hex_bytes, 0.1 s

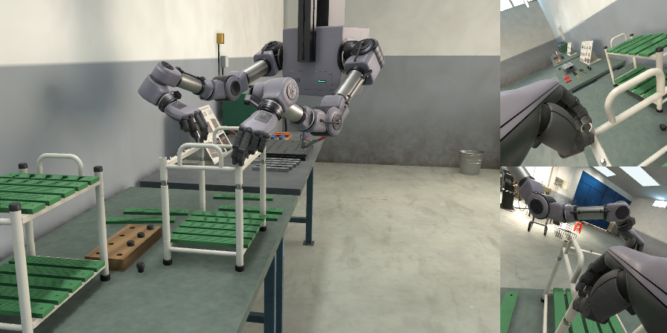R -159 262 1629, 37 93 1, 72 -28 -64, 9, tips 15 35 124, 22 59 125, 5 59 125, -12 43 56, -28 40 51. L -26 261 1273, -32 94 -8, 31 18 93, 9, tips 15 -35 124, 22 -60 126, 5 -57 124, -12 -43 56, -28 -40 51. Base. Camera 556, 0 21 98, 100 0 0

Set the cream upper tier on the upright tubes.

7F37F282D800800800FFF8008008008008008008008008008008008008008008007F2809832800800800FFF800800800800800800800800800800800800800800800800800800
